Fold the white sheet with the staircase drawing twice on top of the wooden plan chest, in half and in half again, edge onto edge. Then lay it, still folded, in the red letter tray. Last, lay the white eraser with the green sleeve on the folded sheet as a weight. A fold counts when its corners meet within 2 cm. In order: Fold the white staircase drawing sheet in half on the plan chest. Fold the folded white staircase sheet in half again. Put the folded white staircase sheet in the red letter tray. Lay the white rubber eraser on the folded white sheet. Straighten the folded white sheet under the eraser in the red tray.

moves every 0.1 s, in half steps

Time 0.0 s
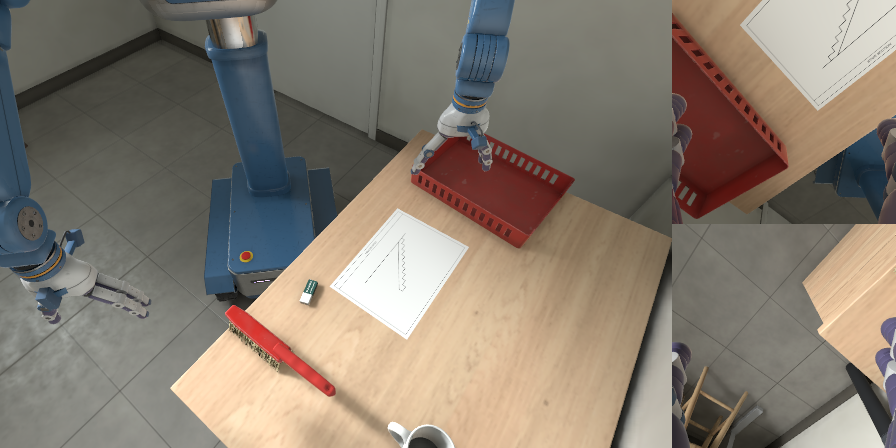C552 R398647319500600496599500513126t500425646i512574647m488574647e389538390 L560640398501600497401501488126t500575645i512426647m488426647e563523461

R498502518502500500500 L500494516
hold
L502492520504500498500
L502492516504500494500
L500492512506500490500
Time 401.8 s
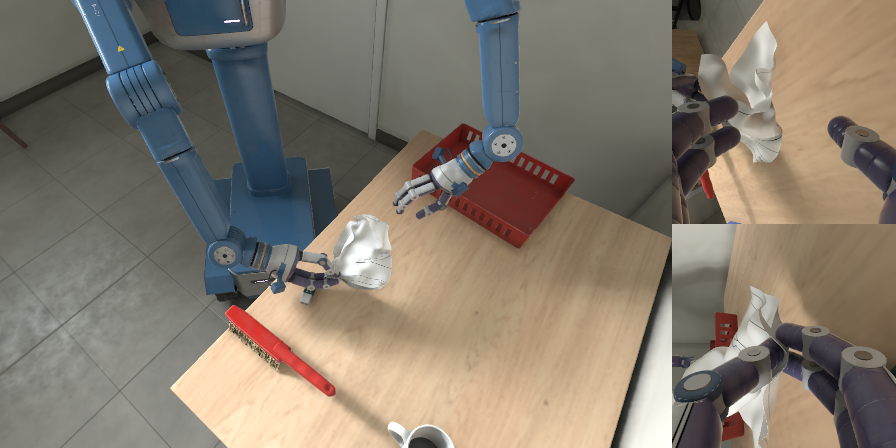C552 R497684357592538491461589477000t500494646i512503647m488503648e415594403 L541665389434574486570567524057t500538646i512463647m488463647e557553439

L496494512516466508500t500488500i500512500m500512500
L496494512516466506500t500488500i500512500m500512500
L496494512516466506500t500492500i500508500m500508500
L496494512516466506500t500495499i500504499m500504499
L496492512514466506500t500495500i500505500m500505500
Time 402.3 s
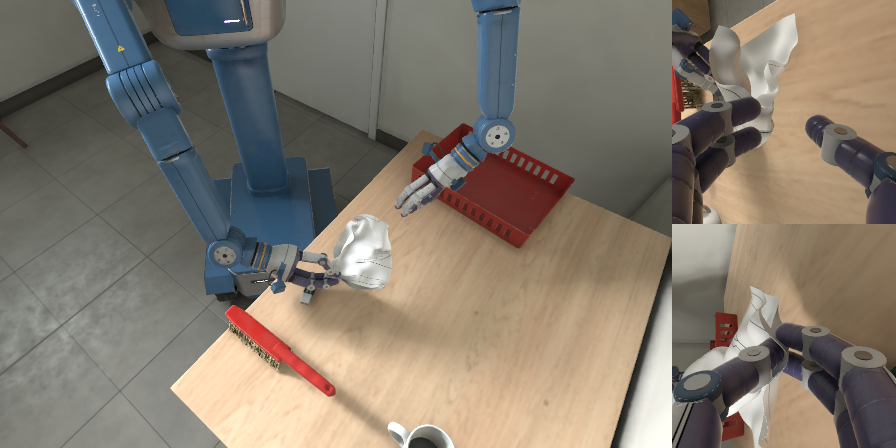C552 R497683357592538491461589477000t500494646i512503647m488503648e415594403 L540665390435572477556566551030t500524646i512476647m488477647e560552445

L496492514514466506500t500496499i500503499m500503499
L496492514516466508500t500492497i500506498m500506498
L496492514516466508500t500498500i500501500m500501500
L496492512516468506500t500495499i500504500m500504500
L496492514516468506500t500501501i500499501m500499501
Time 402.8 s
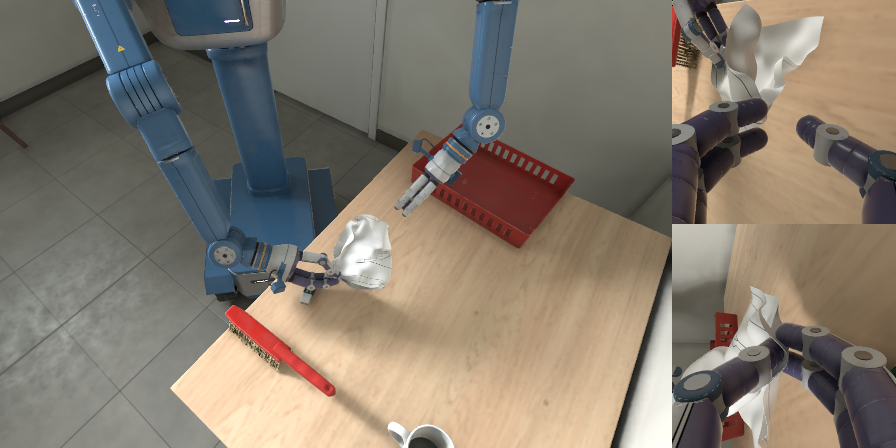C552 R497683357592538491461589477000t500494646i512503646m488503648e415594403 L538664391439572467530559575017t500517644i512482646m488482646e564551454

L496490514516466506500t500496499i500504499m500504499
L496490516516466508500t500504502i500499501m500499501
L496490516516466508500
L496490516514468508500t500504501
L494490516512468510500
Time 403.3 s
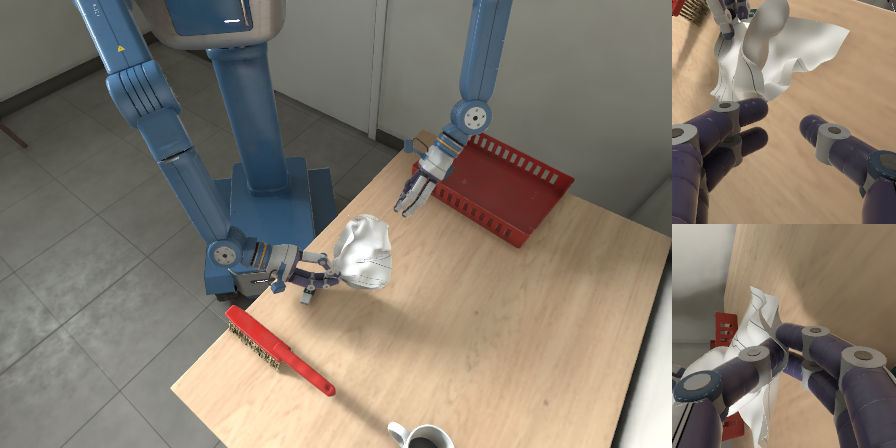C552 R497683357592538491461589477000t500494646i512503646m488503648e415594403 L537664391446573459501550587021t500520646i512481647m488481647e567553463

L494490518508468514500
L494490518506468518500
L496490518504468518500
L494492516502468518500
L494492516502468516500
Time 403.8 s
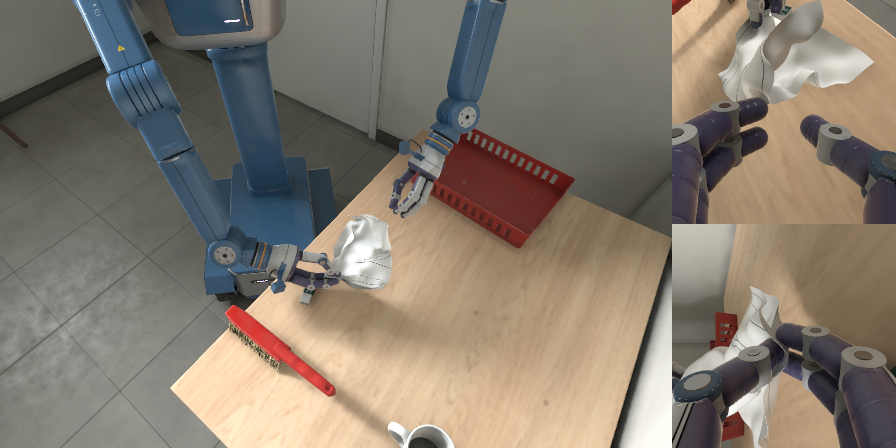C552 R497683357592538491461589477000t500494646i512503646m488503648e415594403 L534666392449567446467543584022t500520645i512481647m488481647e569557469

L494494516504466516500
L496492516504466518500
L496492516502468518500
L496494514502468518500
L496494512504466518500
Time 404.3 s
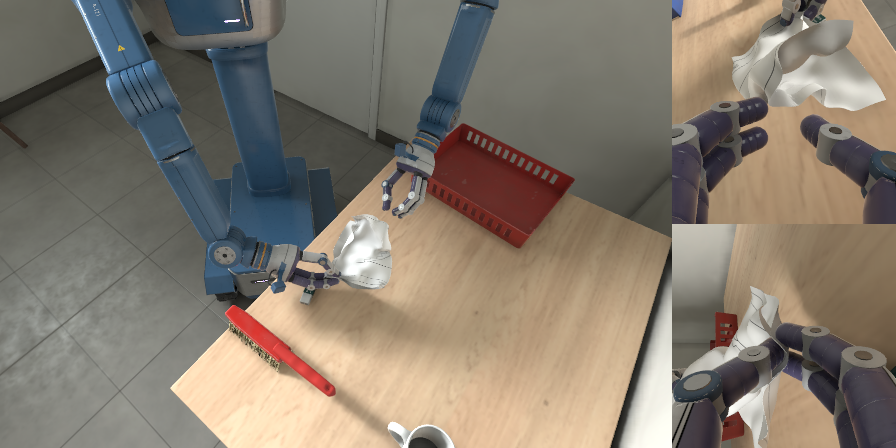C552 R497683357592538491461589477000t500494646i512503646m488503648e415594403 L532667392456561435440534572022t500520645i512481647m488481647e570560472

L496496512504466518500
L496498510504468518500
L494498510504466518500
L494498508504466518500
L494500510502468518500
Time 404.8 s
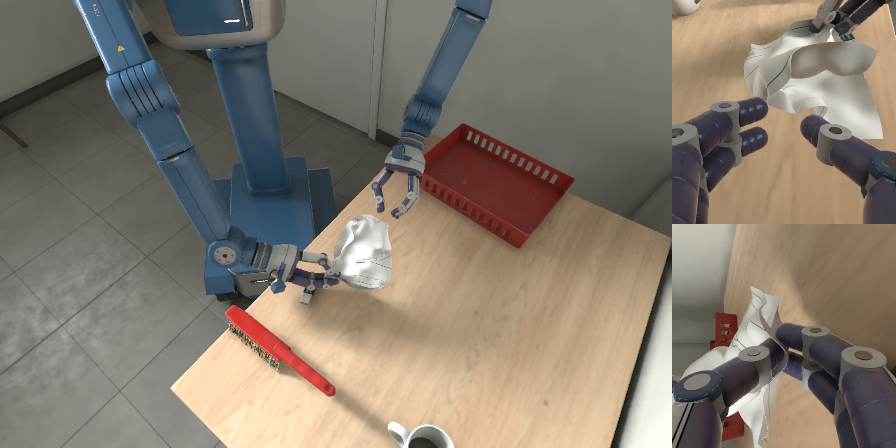C552 R497683357592538491461589477000t500494646i512503646m488503648e415594403 L530668393469557424415518549022t500520645i512481647m488481647e569561466

L494502508502468518500
L494502506504470516500
L496498506502480510500
L500496506
hold
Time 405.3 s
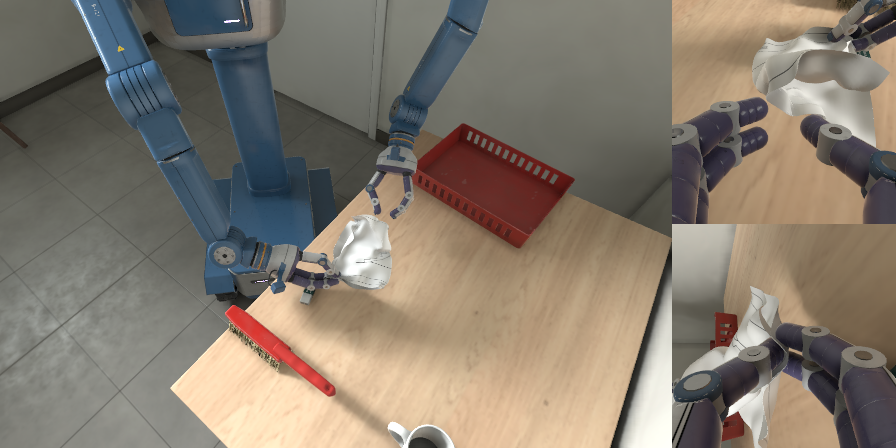C552 R497683357592538491461589477000t500494646i512503646m488503648e415594403 L528670393477555420406509533022t500520645i512481647m488481647e566561456

hold
hold
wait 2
L504494506
hold
hold
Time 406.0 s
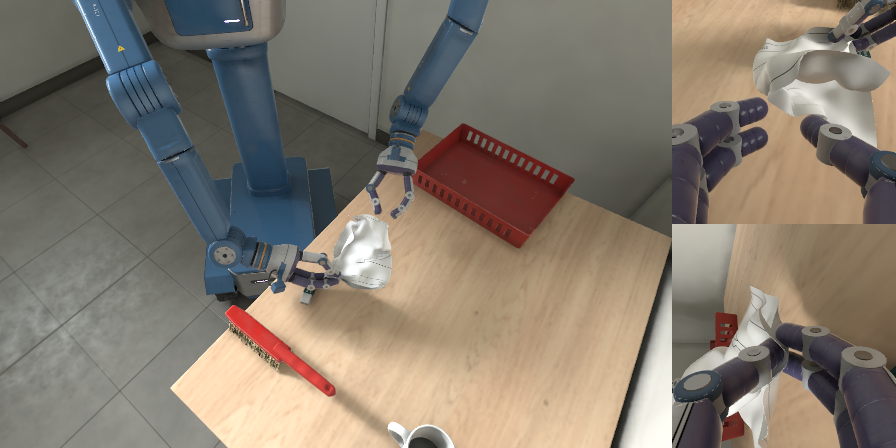C552 R497683357592538491461589477000t500494646i512503646m488503648e415594403 L529669393477555420406509533022t500520645i512481647m488481647e566561456

hold
L500506490
L496514476496498502500
L489518468494498504500
L487516468494498506500
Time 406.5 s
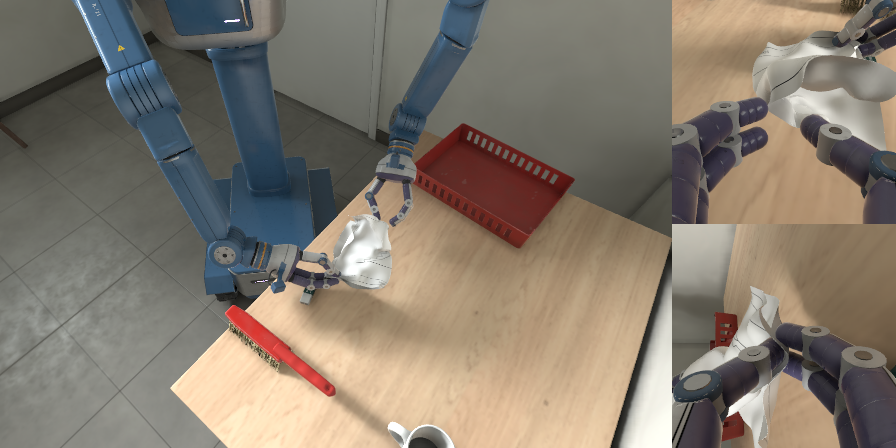C552 R497684357592538491461589477000t500494646i512503646m488503648e415594403 L527672388477553418406508532022t500520645i512481647m488481647e559562442

L490510474496498504500
L494506482496498502500
L496502490
hold
L502498502500500500500
